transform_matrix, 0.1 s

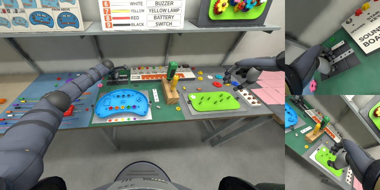R 420 -361 267, 0 0 -100, 97 24 0, 26, tips 15 26 125, 24 67 125, 6 67 126, -10 40 66, -21 39 59. L 744 203 17, 0 0 -100, -99 -12 0, 24, tips 15 -28 124, 24 -66 125, 6 -67 125, -10 -40 66, -21 -39 59. Base. Head 0 49. Camera 128 0 534, 66 0 -75, 0 -100 0
right matrix: -0.244 0.970 0.001 0.420 0.970 0.244 0.000 -0.361 0.000 0.001 -1.000 0.267; gripper: 0.026; thumb: 0.015 0.026 0.125; index: 0.024 0.067 0.125; middle: 0.006 0.067 0.126; ring: -0.010 0.040 0.066; little: -0.021 0.039 0.059
left matrix: 0.116 -0.993 0.000 0.744 -0.993 -0.116 -0.001 0.203 0.001 0.000 -1.000 0.017; gripper: 0.024; thumb: 0.015 -0.028 0.124; index: 0.024 -0.066 0.125; middle: 0.006 -0.067 0.125; ring: -0.010 -0.040 0.066; little: -0.021 -0.039 0.059
base: 0.000 0.000 0.000
head: 0.000 0.851

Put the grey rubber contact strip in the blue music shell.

right thumb: 0.015 0.026 0.124
left gripper: 0.018; thumb: 0.015 -0.034 0.124; index: 0.024 -0.061 0.125; middle: 0.006 -0.062 0.125
head: 0.002 0.848
